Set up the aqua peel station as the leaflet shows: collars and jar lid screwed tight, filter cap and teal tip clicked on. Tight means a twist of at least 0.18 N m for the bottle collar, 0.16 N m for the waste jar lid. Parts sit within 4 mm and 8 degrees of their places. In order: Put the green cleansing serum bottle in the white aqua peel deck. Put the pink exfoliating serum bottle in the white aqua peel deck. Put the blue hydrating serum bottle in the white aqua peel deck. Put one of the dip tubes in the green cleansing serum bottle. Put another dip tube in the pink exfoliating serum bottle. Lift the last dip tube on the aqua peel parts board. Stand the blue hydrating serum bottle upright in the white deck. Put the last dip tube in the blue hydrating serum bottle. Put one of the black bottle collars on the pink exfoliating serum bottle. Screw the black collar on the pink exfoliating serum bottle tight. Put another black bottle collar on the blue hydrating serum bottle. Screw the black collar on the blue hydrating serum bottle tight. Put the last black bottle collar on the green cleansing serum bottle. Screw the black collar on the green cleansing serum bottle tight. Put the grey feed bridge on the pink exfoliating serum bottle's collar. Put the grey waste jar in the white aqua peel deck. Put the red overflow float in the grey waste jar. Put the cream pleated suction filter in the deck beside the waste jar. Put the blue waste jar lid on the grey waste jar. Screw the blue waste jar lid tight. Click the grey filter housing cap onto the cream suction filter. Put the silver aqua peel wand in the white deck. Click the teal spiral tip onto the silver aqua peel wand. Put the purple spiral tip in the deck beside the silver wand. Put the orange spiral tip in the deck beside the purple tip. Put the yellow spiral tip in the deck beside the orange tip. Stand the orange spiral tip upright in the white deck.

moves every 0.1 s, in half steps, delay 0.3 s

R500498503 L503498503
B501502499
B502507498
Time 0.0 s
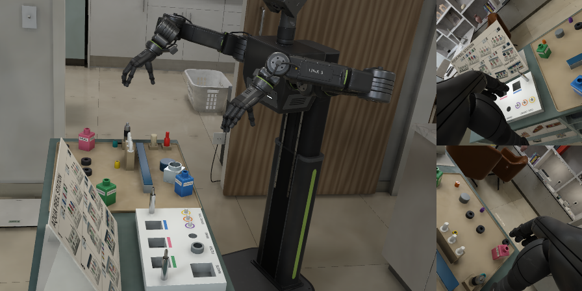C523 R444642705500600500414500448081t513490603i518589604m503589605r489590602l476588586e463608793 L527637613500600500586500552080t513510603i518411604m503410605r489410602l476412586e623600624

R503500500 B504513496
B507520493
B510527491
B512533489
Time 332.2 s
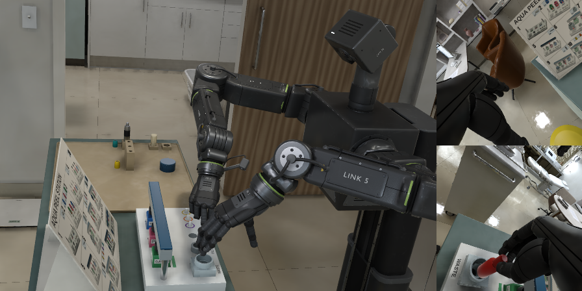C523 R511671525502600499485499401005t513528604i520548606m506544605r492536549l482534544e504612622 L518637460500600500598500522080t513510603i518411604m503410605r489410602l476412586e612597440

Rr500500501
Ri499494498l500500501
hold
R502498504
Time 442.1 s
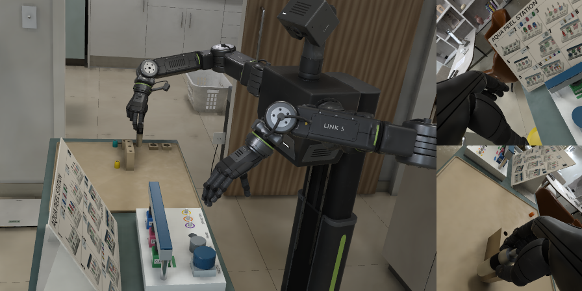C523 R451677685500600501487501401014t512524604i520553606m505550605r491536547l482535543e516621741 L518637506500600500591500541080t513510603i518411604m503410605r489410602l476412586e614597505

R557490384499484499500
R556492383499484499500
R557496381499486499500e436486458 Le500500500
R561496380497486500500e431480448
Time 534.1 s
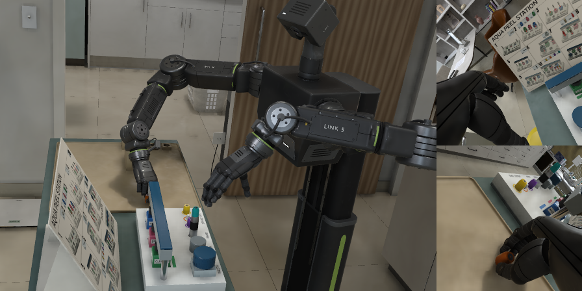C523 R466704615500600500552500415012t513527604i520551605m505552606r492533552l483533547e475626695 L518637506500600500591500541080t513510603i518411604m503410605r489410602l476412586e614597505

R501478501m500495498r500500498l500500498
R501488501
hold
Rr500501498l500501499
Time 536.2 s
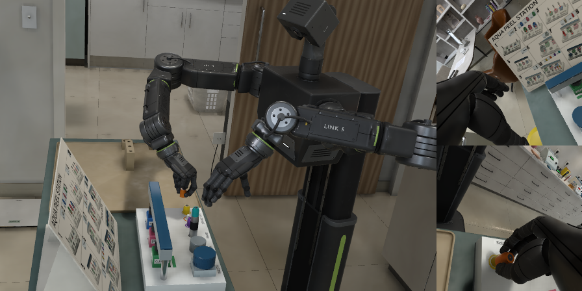C523 R494684590499600500595501469012t513527605i519551605m505551605r491536547l482535543e471619665 L518637506500600500591500541080t513510603i518411604m503410605r489410602l476412586e614597505

R509530484
R504524498499494501500
R502512504499498501500
hold
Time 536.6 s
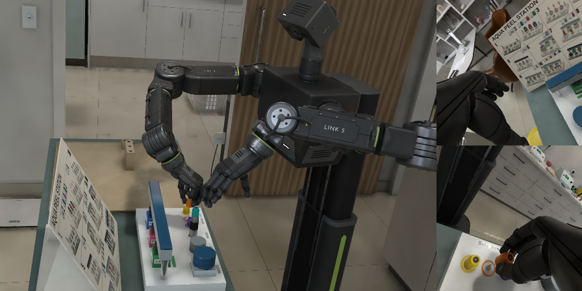C523 R498687582500600500599500485012t513527605i519551605m505551605r491536547l482535543e473623653 L518637505500600500591500541080t513510603i518411604m503410605r489410602l476412586e614598506

hold
hold
hold
hold
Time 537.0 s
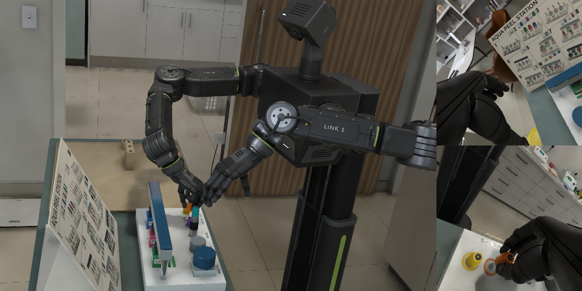C523 R498689582500600500599500486012t513527605i519551605m505551605r491536547l482535543e473624653 L518637506500600500591500541080t513510603i518411604m503410605r489410602l476412586e614598505

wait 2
R499504504
R499508504
R500510503
R501510501
R503510503
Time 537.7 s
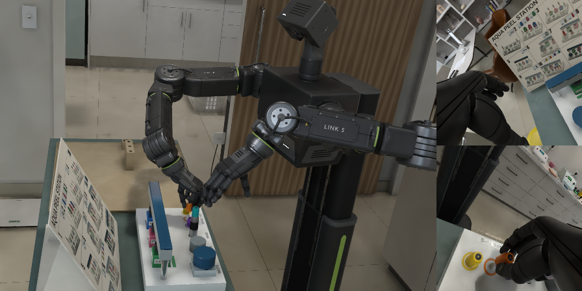C523 R498689582500600500599500486012t513527605i519551605m505551605r491536547l482535543e473624653 L518637506500600500591500541080t513510603i518411604m503410605r489410602l476412586e614598505

R503510503
hold
hold
hold
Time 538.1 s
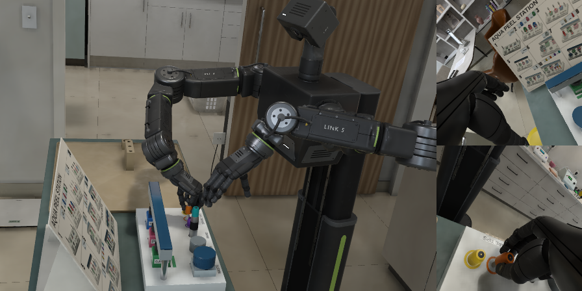C523 R498691582500600500599500486012t513527605i519551605m505551605r491536547l482535543e473625652 L518637506500600500591500541080t513510603i518411604m503410605r489410602l476412586e614598505

hold
R501500501500500503500
hold
R503502503
R503506503
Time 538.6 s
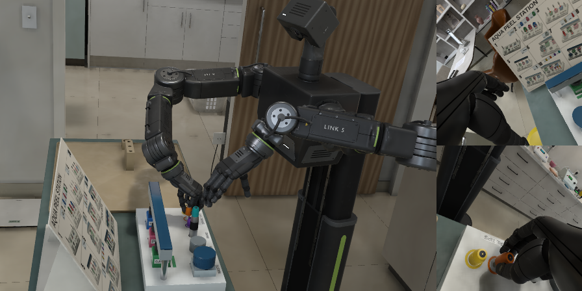C523 R498692582500600500599500486012t513527605i519551605m505551605r491536547l482535543e473626652 L518637506500600500591500541080t513510603i518411604m503410605r489410602l476412586e614598505

R503508503
R503510503
R502510504
R502510504
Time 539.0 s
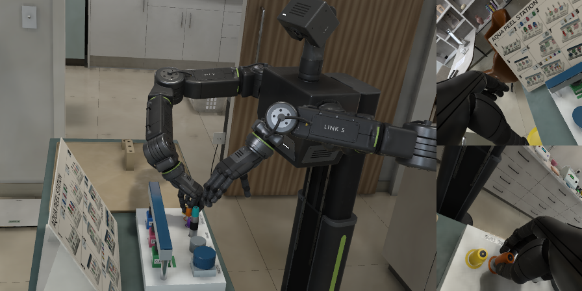C523 R498693582499600500599501486012t513527605i519551605m505551605r491536547l482535543e474626652 L518637506500600500591500541080t513510603i518411604m503410605r489410602l476412586e614598505

R502510504
R500510503
hold
hold
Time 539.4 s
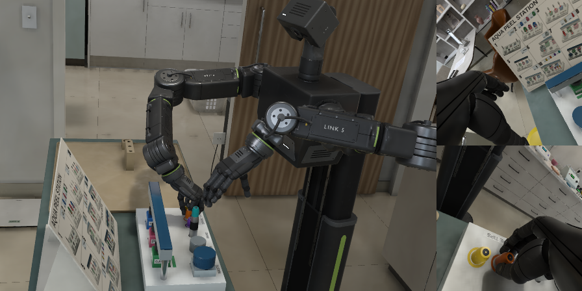C523 R498695582499600500599501486012t513527605i519551605m505551605r491536547l482535543e474627652 L518637506500600500591500541080t513510603i518411604m503410605r489410602l476412586e614598505

hold
Rt500507498i500498499m500496498
Rt500502500i500499500m500499500
Rt500499500i500501500m500501500
Rt500499500i500501500m500501500
Rt500498500i500502500m500502500
Rt500498500i500503500m500503500
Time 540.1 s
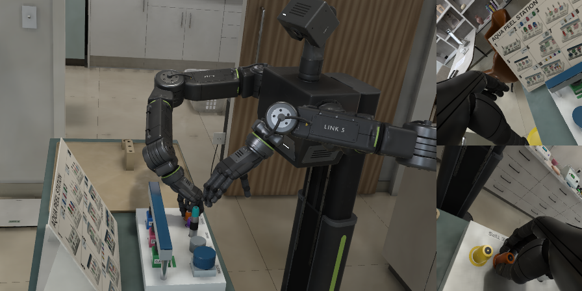C523 R498696582499600500599501486015t513525605i520552605m505553606r491536547l482535543e474628652 L518637506500600500591500541080t513510603i518411604m503410605r489410602l476412586e614598505

R501500501t500495500i500506500m500505500r500500501l500499501
Rt500490500i500511500m500510500r500498503l500500502
Rr500499505l500499503
Rr500499503l501498503
Rr500500502l501499504
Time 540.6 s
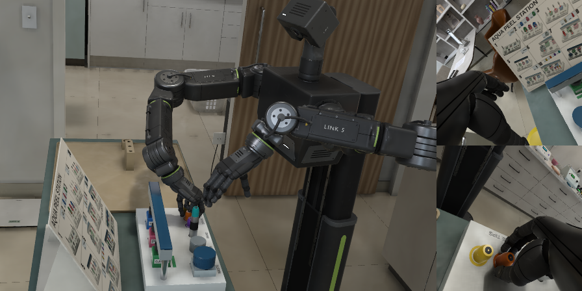C523 R498696582499600500599501486027t512519605i520558605m505559606r492535548l482535544e474628652 L518637506500600500591500541080t513510603i518411604m503410605r489410602l476412586e614598505

Rr500500502
Rl500500503
Rr500500502
R502496504t500501500r500500502
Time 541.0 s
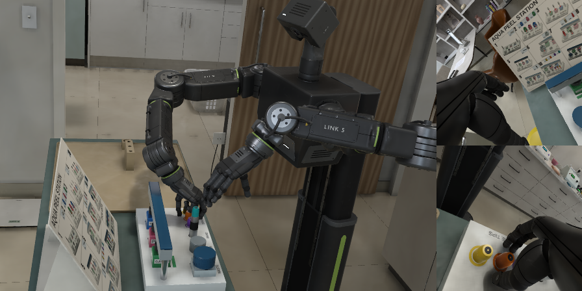C523 R498696582499600500599501486037t512514605i520564605m505564606r492534553l482533549e474628652 L518637506500600500591500541080t513510603i518411604m503410605r489410602l476412586e614598505

R502488504
R500474503r500500501e499482501
R500452503e497470500
R500434503500502500500e496458507
R506416511500510500500e491452524
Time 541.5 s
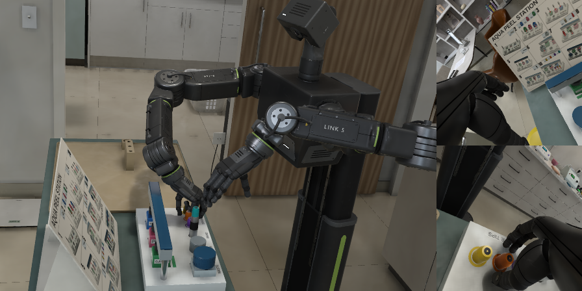C523 R498694582499600500599501486037t512515605i520564605m505564606r492534555l482533550e474627652 L518637506500600500591500541080t513510603i518411604m503410605r489410602l476412586e614598505

R511404521500520500500t500498500i500502500m500502500e491446543
R518398533499530499500t500492500i500507500m500507500e491438557
R522396541500536497500t500487500i500513500m500513500e495432571
R523402546500540497500t500484500i500516500m500516500
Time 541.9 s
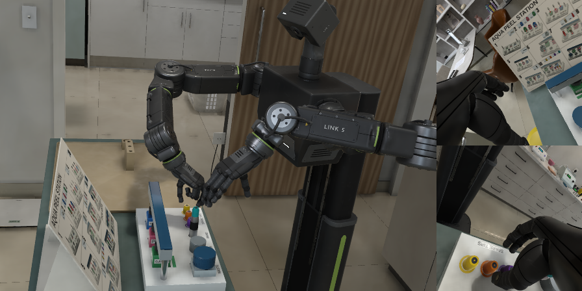C523 R499681583498600500598502481037t512514605i520564605m505565606r492534555l482533550e472618656 L518637505500600500591500541080t513510603i518411604m503410605r489410602l476412586e614597505

R523410543500538497500t500483498i500516499m500517499
R522426539501534499500t500487498m500513499
R520442534501528499500i500506499
R515464528501520499500
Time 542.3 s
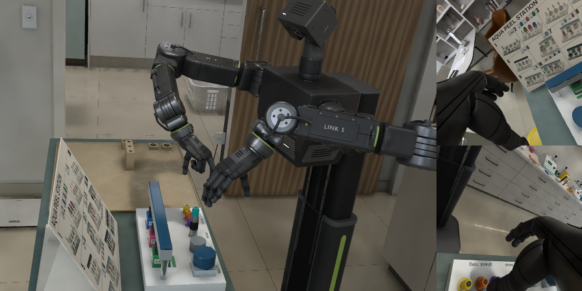C523 R502664590499600500591501459073t512497605i520583605m506583606r492534555l482533550e472606669 L518637506500600500591500541080t513510603i518411604m503410605r489410602l476412586e614598505

R512482519500514497500
R508494512
hold
hold
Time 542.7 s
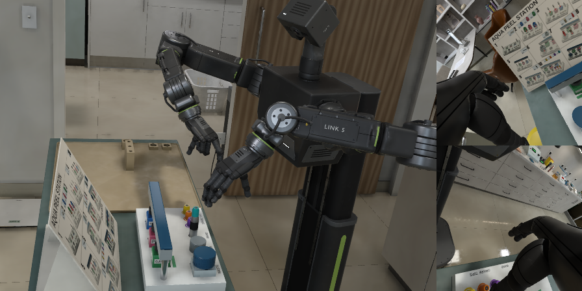C523 R505656594499600500585501447081t512489603i520589604m506590605r492534555l482533550e473601677 L518637506500600500591500541080t513510603i518411604m503410605r489410602l476412586e614598505

hold
hold
hold
hold
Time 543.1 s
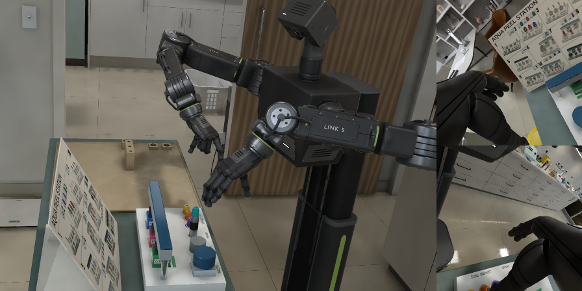C523 R506656595500600500584500445081t512489603i520589604m506590605r492534555l482533550e473601678 L518637506500600500591500541080t513510603i518411604m503410605r489410602l476412586e614597505

hold
hold
hold
hold
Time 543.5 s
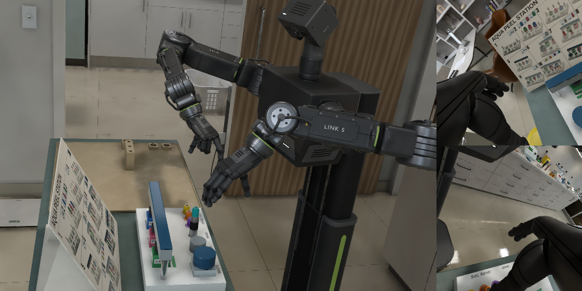C523 R506656595500600500584500445081t512489603i520589604m506590605r492534555l482533550e473601678 L518637506500600500591500541080t513510603i518411604m503410605r489410602l476412586e614598505

hold
hold
hold
hold
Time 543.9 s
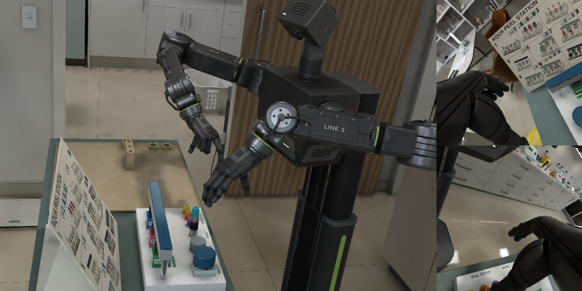C523 R506656595500600500584500445081t512489603i520589604m506590605r492534555l482533550e473601678 L518637506500600500591500541080t513510603i518411604m503410605r489410602l476412586e614598505

done
